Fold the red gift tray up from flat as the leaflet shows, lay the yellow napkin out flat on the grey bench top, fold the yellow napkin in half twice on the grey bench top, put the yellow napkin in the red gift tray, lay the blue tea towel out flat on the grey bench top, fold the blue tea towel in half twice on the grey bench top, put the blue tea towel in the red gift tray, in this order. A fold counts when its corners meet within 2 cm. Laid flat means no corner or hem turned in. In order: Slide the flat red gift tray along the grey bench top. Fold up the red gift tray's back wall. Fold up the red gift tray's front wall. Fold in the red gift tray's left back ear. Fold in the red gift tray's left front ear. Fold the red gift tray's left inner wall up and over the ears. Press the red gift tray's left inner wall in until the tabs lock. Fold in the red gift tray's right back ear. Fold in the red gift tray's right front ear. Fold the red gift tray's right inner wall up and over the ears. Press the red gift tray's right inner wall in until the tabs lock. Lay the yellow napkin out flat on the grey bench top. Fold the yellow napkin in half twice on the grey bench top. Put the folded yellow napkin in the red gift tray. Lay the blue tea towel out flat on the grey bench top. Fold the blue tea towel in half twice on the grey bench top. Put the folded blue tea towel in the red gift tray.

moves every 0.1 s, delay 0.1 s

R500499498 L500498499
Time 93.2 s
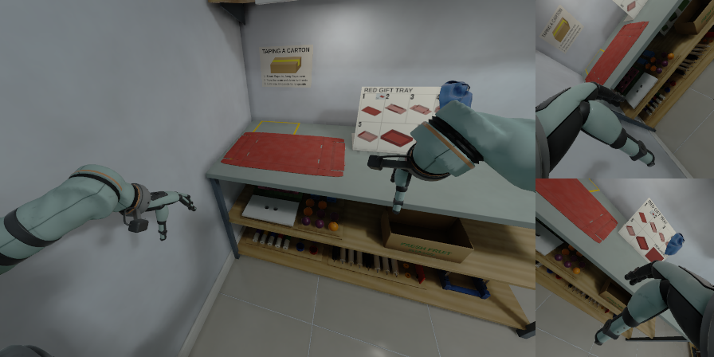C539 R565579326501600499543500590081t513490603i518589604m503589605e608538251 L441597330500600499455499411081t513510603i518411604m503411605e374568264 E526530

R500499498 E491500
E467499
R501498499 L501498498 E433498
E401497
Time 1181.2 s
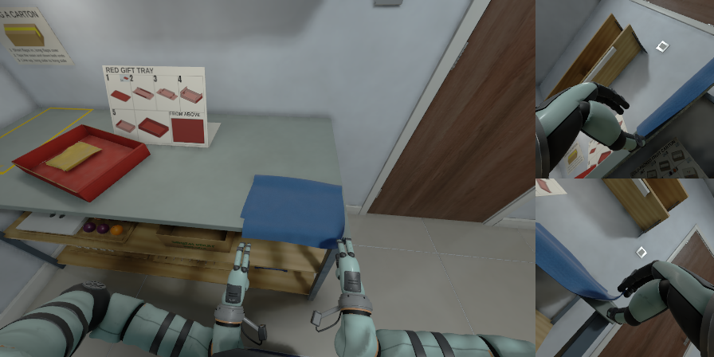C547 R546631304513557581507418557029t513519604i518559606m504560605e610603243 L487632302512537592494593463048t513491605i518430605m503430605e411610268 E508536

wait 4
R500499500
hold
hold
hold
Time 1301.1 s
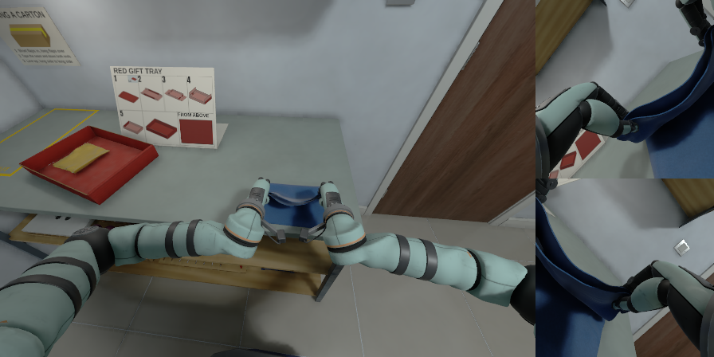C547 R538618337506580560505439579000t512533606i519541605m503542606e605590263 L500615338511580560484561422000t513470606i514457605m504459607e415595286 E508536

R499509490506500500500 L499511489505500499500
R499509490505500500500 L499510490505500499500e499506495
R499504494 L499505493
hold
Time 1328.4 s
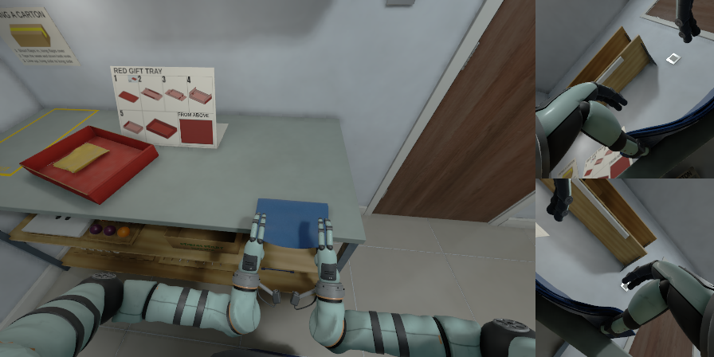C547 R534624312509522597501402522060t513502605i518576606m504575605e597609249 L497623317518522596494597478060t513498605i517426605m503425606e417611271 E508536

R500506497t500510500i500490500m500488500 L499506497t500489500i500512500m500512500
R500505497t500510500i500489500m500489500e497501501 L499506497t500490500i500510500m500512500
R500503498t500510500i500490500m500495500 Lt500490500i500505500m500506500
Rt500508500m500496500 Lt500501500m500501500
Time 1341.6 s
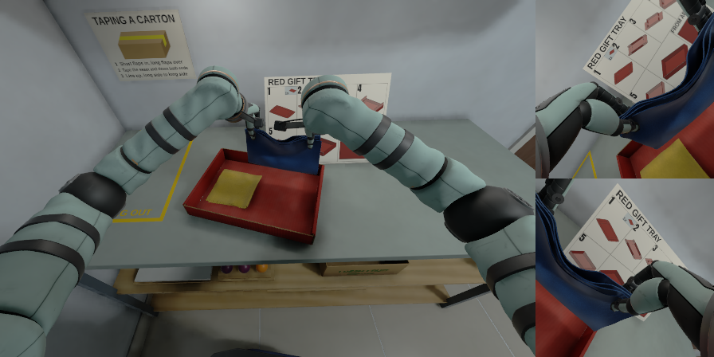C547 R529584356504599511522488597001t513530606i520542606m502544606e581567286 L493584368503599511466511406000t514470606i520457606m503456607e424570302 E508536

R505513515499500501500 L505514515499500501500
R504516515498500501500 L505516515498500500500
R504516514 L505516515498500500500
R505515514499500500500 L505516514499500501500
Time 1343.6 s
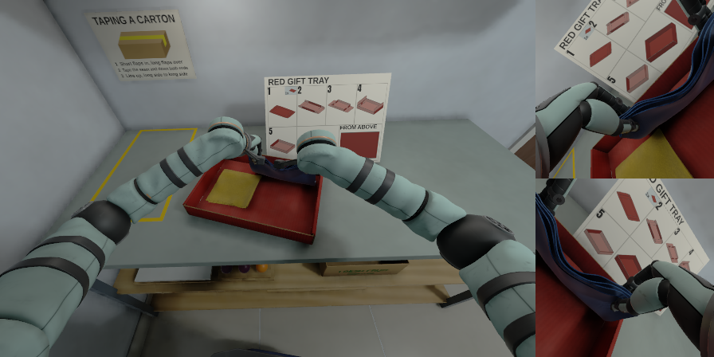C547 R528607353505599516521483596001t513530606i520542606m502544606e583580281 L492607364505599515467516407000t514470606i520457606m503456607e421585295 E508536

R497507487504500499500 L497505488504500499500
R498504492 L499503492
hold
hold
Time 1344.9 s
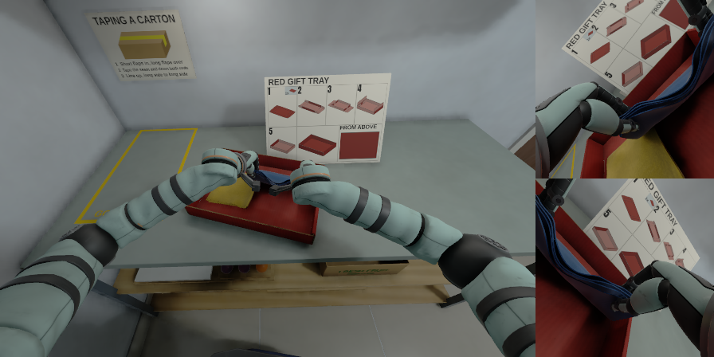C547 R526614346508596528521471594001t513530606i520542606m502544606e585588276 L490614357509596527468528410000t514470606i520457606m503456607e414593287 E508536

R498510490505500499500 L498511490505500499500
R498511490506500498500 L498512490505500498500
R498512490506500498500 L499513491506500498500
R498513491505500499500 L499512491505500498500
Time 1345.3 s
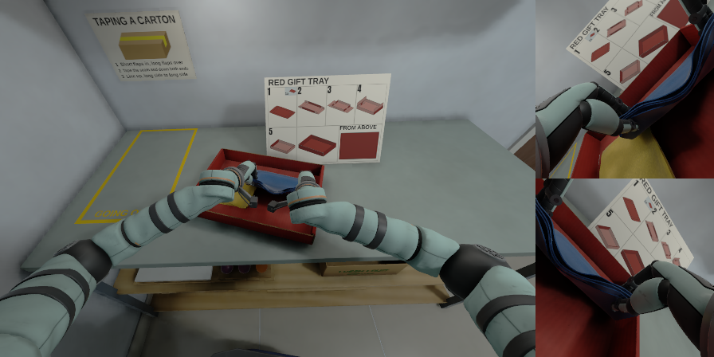C547 R525620343510593536520463591001t513530606i520542606m502544606e585592273 L489619354512593534469536412000t514470606i520457606m503456607e411599281 E508536

R498512493503500500500 L499509493503500499500
R499509495502500500500 L499506496502500499500e497502497
R499507497e499500501 L499504497502500500500
R499506498501500500500 L500503497
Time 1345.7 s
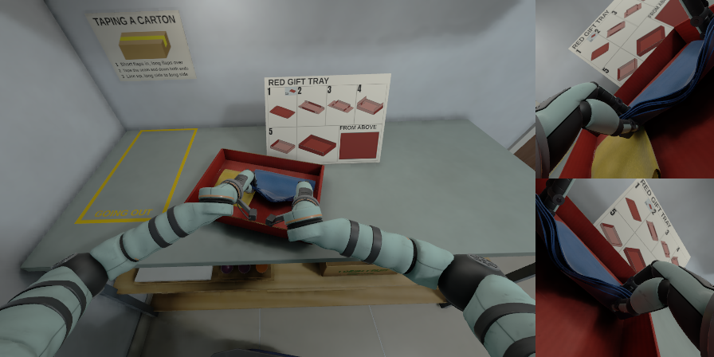C547 R525624341510591540520459589001t513530606i520542606m502544606e585595272 L489623352513591538469540414000t514470606i520457606m503456607e410601278 E508536

R500503498
L500500498
hold
hold
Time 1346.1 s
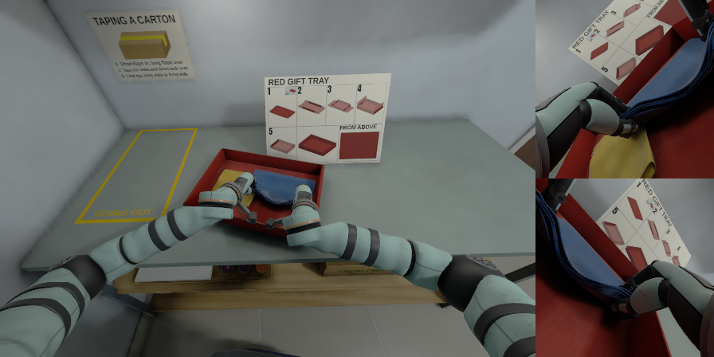C547 R524626340510591540520458589001t513530606i520542606m502544606e585595272 L489624351513591539469541414000t514470606i520457606m503456607e410601277 E508536

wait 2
Rt502525491 L500497499i496514494
R501498498t501516494i497494497m501498498 L500496498t500484494i497508497m500503497
R500497498t500500498i499507500m501509500 L500495498t499500498i499492500m500491499
Rt500489499i499516501m501513500 L500495498t499511499i500485500m500484499
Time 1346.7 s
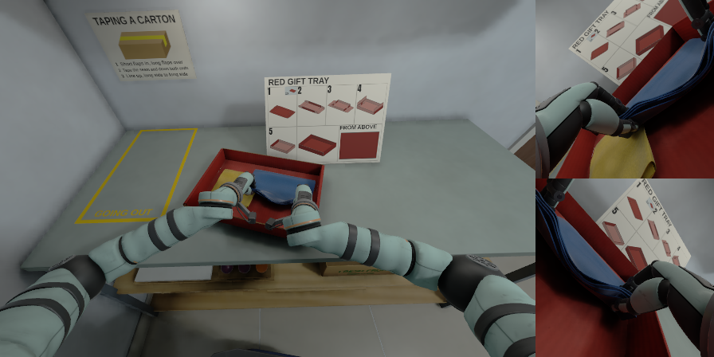C547 R525626340510591540520458589002t512530606i519543606m502545606e585595271 L489624351513591539469541414001t513470606i518456606m503456606e409601277 E508536

Rt501487499i499518500m501514500 Lt499514499i499482500m501486499
Rt501487499i499515499m501512499 Li499486499m501488500
Rt500494499i499507499m500506499 Lt500506499i500494499m500495500
Rt500498500i500502500m500502500
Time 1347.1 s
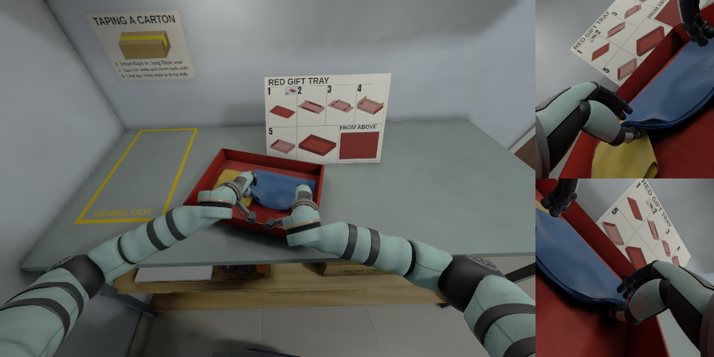C547 R524626340510591540520458589030t513518604i518561605m504560605e585595271 L488623351513591539469541414030t512482605i518439606m504440605e409601277 E508536

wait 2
Ri500499500
hold
R500498498
R500498495499500500500 L499498496499500500500
R499498493498500500500 L499497492498500500500
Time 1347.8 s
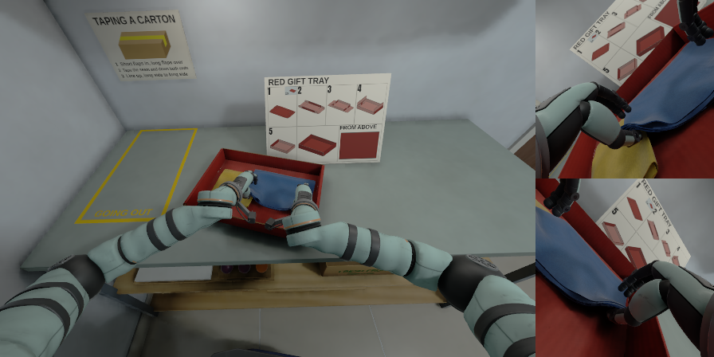C547 R524626339510591540520458589032t513517605i518561606m504561605e585595271 L488623351513591539469541414031t513482604i518439605m503439605e409601277 E508536

R498498492497500500500 L499497491498500501500
R498498491497500501500 L498498492497500501500
R498498491498500501500 L498498492497500501500
R499497492498500500500 L499498491497500501500
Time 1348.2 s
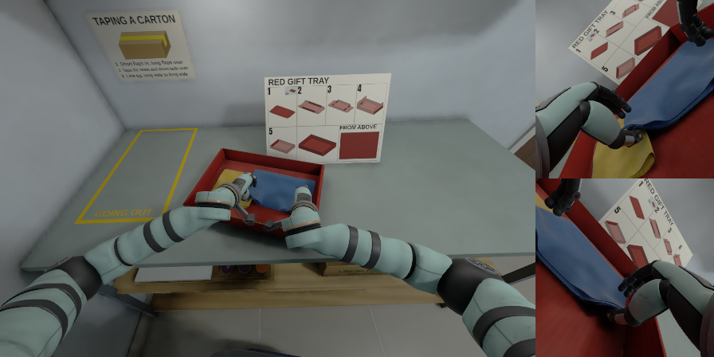C547 R523626336510593536520462590032t513517605i518561606m504561605e585597270 L488623347512593535469537413031t513482604i518439605m503439605e408601277 E508536

R498497492497500501500 L498498491498500501500
R498497492497500501500 L498497492498500501500
R499493494498500500500 L499493494497500501500
R499488496498500500500e499497503 L500490496497500501500
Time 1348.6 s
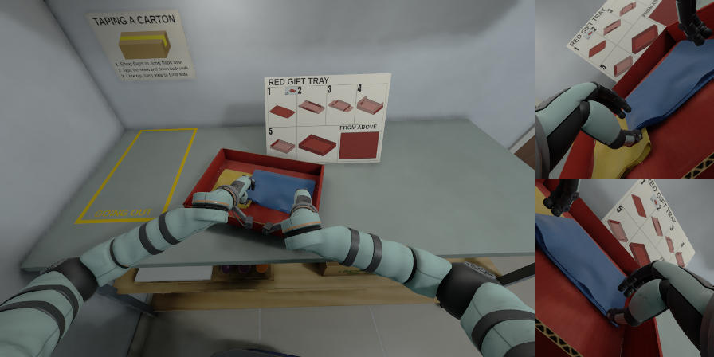C547 R522625333509594533520466592032t513517605i518561606m504561605e584598269 L487622344511594532468533411031t513482604i518439605m503439605e407600276 E508536

R499486496498500501500 L500488497498500501500
R500485495498500501500 L499487497
R500481494499500500500 L499483495
R500478493501501499500 L498480493501500500500
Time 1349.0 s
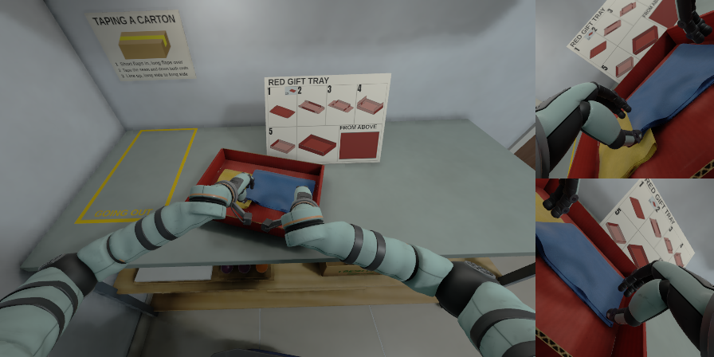C547 R522619331508595530520469593032t513517605i518561606m504561605e583598270 L486617343510595529468531410031t513482604i518439605m503439605e407598278 E508536

R500477492503501499500e497498502 L497479493502500499500
R499479493 L498481495502500499500
R499486496 L499488497
hold
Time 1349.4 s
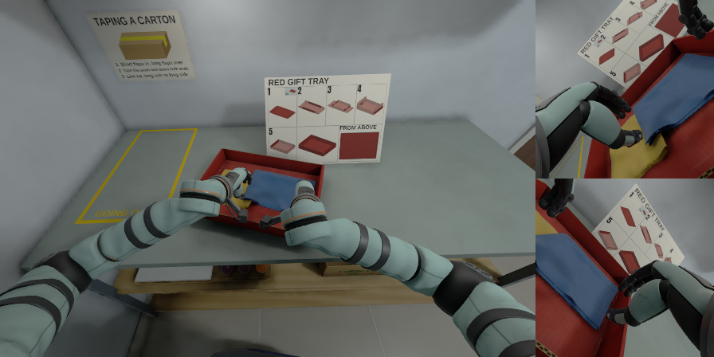C547 R522610329509594532521467592032t513517605i518561606m504561605e582598271 L485610341511594532468533411031t513482604i518439605m503439605e405597278 E508536

hold
R501499499501500500500
hold
hold
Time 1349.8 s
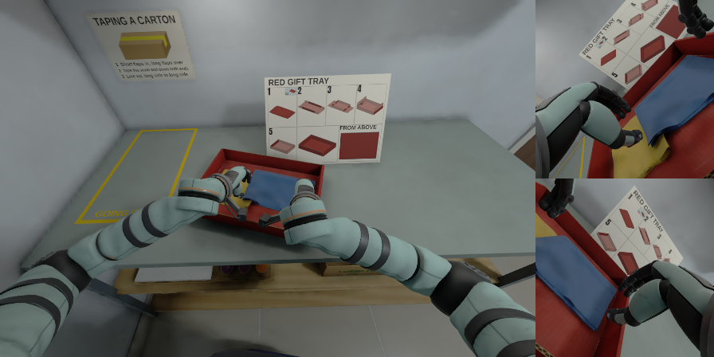C547 R522610329509594533521466592032t513517605i518561606m504561605e582598270 L485610341511594532468533411031t513482604i518439605m503439605e405597278 E508536

R504495499500499500500t500498500i500502500m500502500 L498495499t500503500i500497500m500497500
R508492498t500493500i500508500m500508500 L494492500t500509500i500491500m500491500
R512489496499498500500t500487500i500513500m500513500 L491488502t500514500i500486500m500486500
R516486495499498500500t500483500i500517500m500517500 L489485503499500501500t500518500i500483500m500483500e491486505
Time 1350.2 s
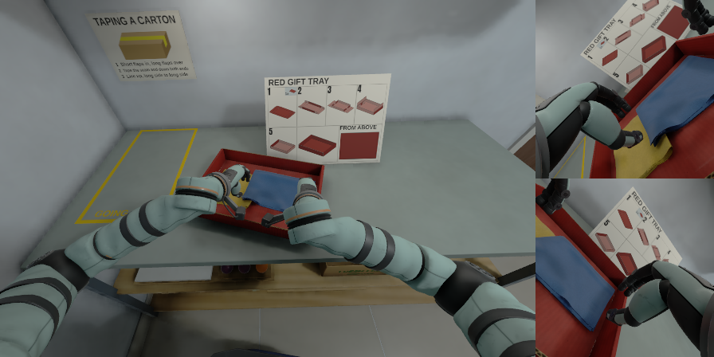C547 R523609329509594533520466592036t513515605i518563606m503563605e584598270 L484608341511594532468533411037t513485604i518436605m503436605e404596278 E508536

R518484495499498500500t500481500i500518500m500518500 L488483504t500518500i500482500m500482500
R518484495499498500500t500483498i500514499m500517500 L488483504499500500500t500516499m500484500
R517483495499498500500i500510498e517491499 L488484503499500500500i500492499
R517483495499498500500 L487484502
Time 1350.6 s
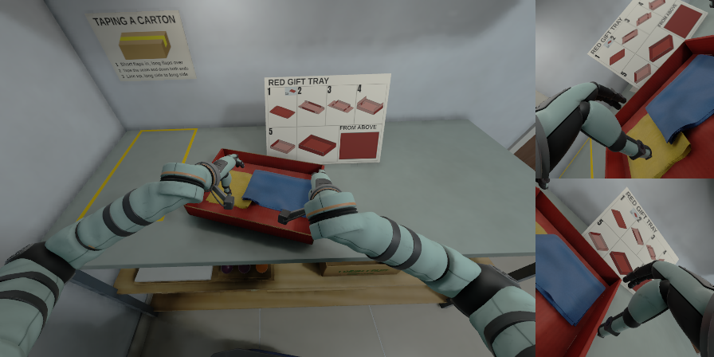C547 R531602326507595531516468593081t513493604i518586605m503587606e592595268 L478601343510595530468532411081t512508604i518413605m503413606e399589280 E508536

R517483495499498500500 L487483502499500501500
R516484495499498500500 L487483502
R513487496 L490486502
R509491497500499500500 L493490502
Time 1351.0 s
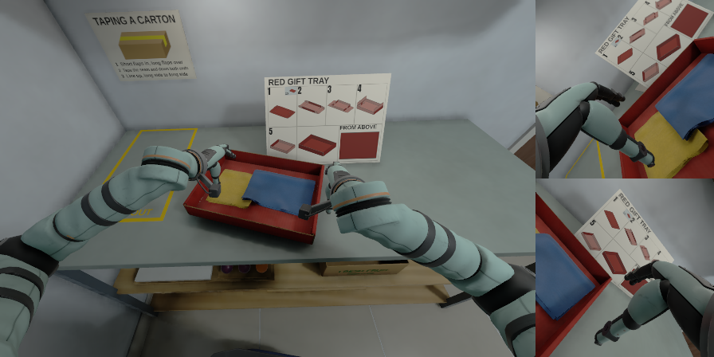C547 R538595325506595530513469594081t513489603i518588605m503590606e598592267 L472594345510595529468530410081t512511603i518411604m503410606e395583280 E508536

R505495498
hold
L500498499
R500498499
hold
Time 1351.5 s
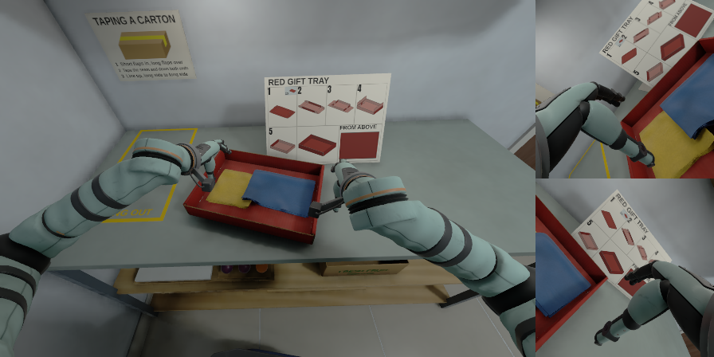C547 R540594324506595530513469594081t513489603i518588605m503590606e599591266 L470593345510595529468530410081t512511603i518411604m503410606e394582280 E508536

hold
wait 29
B497500500
B487500500
L500497497500500500500 B474500500
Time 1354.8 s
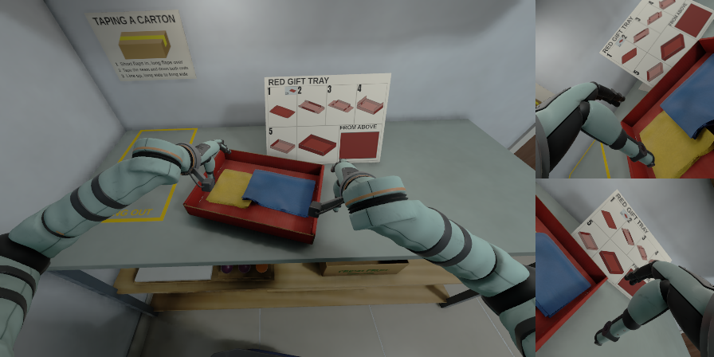C547 R540594324506595530513469594081t513489603i518588605m503590606e598591264 L470593345509595529468530410081t512511603i518411604m503410606e394582277 E508536

B462500500
L500495493 B451500499
B444500499
B441500499
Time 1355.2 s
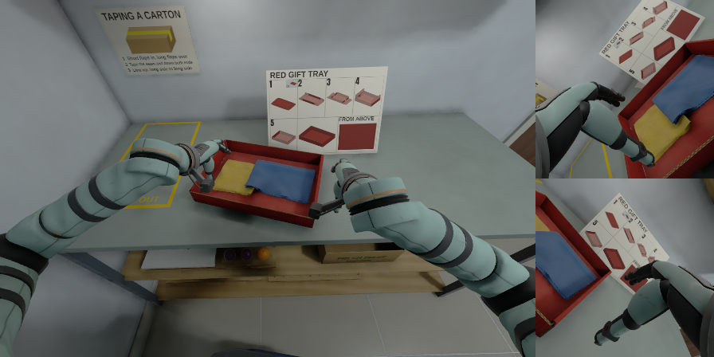C547 R540593323506595530513469594081t513489603i518588605m503590606e598591263 L470593344510595529468530410081t512511603i518411604m503410606e393582276 E508536

B440500500
B443500500
B451500499
B460500499
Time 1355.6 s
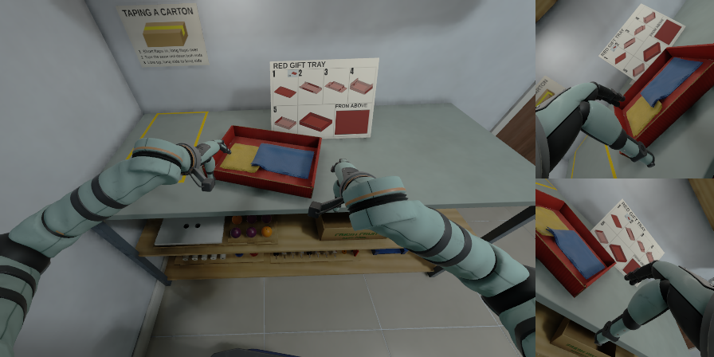C547 R540593325506595531513469594081t513489603i518588605m503590606e599591265 L471593346510595529468530410081t512511603i518411604m503410606e394582279 E508536

B471500500
B486500500
hold
hold
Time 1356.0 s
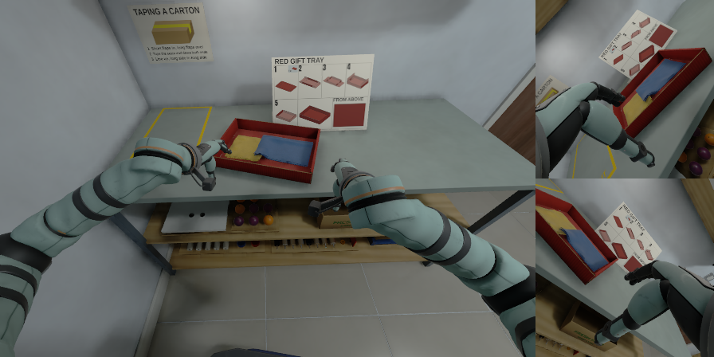C547 R540593326506595531513469594081t513489603i518588605m503590606e599591269 L471593346510595529468531410081t512511603i518411604m503410606e395583282 E508536

hold
hold
hold
hold
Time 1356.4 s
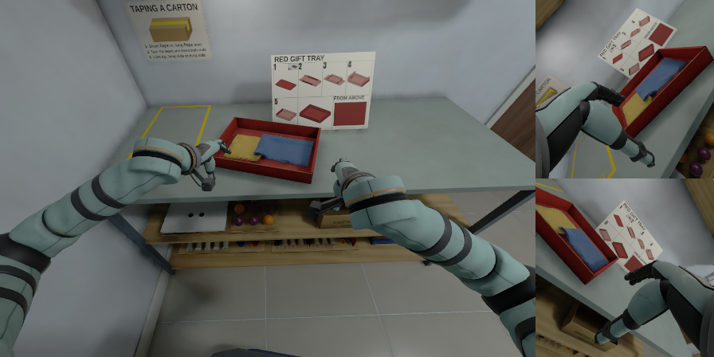C547 R540594324506595530513469594081t513489603i518588605m503590606e599591266 L470593345509595529468530410081t512511603i518411604m503410606e394582279 E508536

hold
hold
hold
hold
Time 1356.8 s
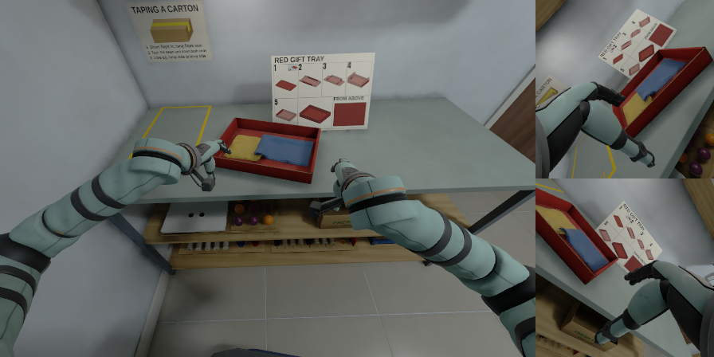C547 R540594324506595530513469594081t513489603i518588605m503590606e599591266 L471593345509595529468530410081t512511603i518411604m503410606e394582280 E508536

hold
hold
hold
hold
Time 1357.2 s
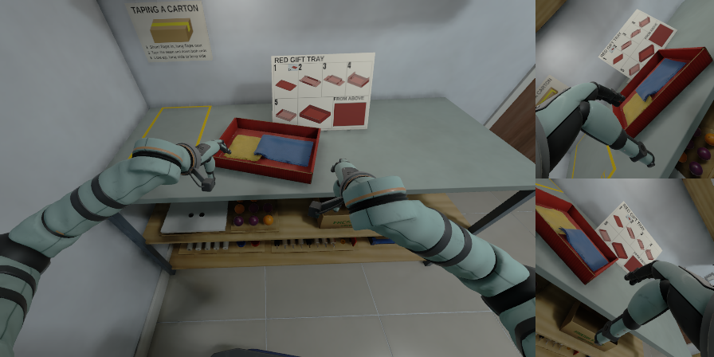C547 R540594324506595530513469594081t513489603i518588605m503590606e599591267 L471593345509595529468530410081t512511603i518411604m503410606e394582280 E508536

hold
hold
hold
hold
